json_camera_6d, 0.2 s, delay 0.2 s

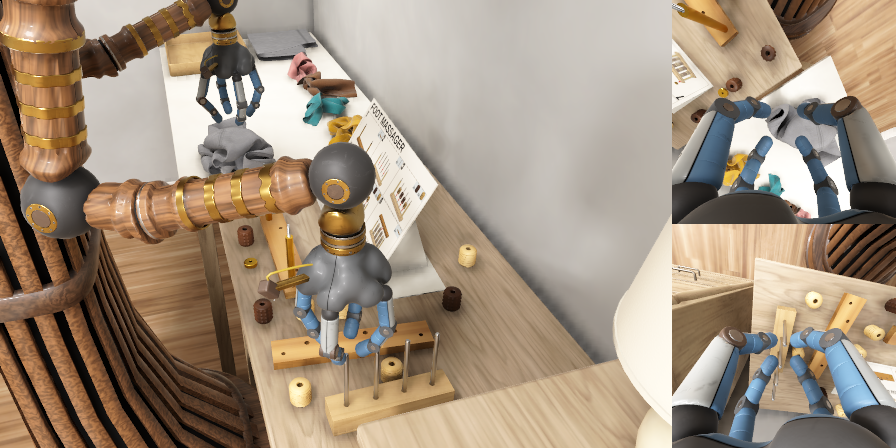R 13 174 901, 2 83 56, 32 -54 78, 34, tips 0 -27 179, 26 0 179, 0 27 179, -26 0 179. L -257 -278 1522, 1 83 56, -88 27 -38, 59, tips 0 39 179, 39 0 179, 0 -39 179, -39 0 179. Base. Camera 836, -2 -83 -56
{"right": {"position": [0.013, 0.174, 0.901], "rotation": [-0.947, -0.164, 0.276, 0.321, -0.537, 0.780], "gripper": 0.034, "thumb": [0.000, -0.027, 0.179], "index": [0.026, 0.000, 0.179], "middle": [0.000, 0.027, 0.179], "ring": [-0.026, 0.000, 0.179]}, "left": {"position": [-0.257, -0.278, 1.522], "rotation": [0.472, 0.489, -0.734, -0.882, 0.274, -0.384], "gripper": 0.059, "thumb": [0.000, 0.039, 0.179], "index": [0.039, 0.000, 0.179], "middle": [0.000, -0.039, 0.179], "ring": [-0.039, 0.000, 0.179]}, "base": [0.000, 0.000, 0.000]}

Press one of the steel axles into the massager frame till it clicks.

{"right": {"position": [0.016, 0.213, 0.930], "rotation": [-0.947, -0.165, 0.276, 0.321, -0.536, 0.781], "gripper": 0.023, "thumb": [0.000, -0.021, 0.179], "index": [0.020, 0.000, 0.179], "middle": [0.000, 0.021, 0.179], "ring": [-0.020, 0.000, 0.179]}, "left": {"position": [-0.257, -0.278, 1.522], "rotation": [0.472, 0.489, -0.734, -0.882, 0.275, -0.384], "gripper": 0.059, "thumb": [0.000, 0.039, 0.180], "index": [0.039, 0.000, 0.179], "middle": [0.000, -0.039, 0.178], "ring": [-0.039, 0.000, 0.178]}, "base": [0.000, 0.000, 0.000]}
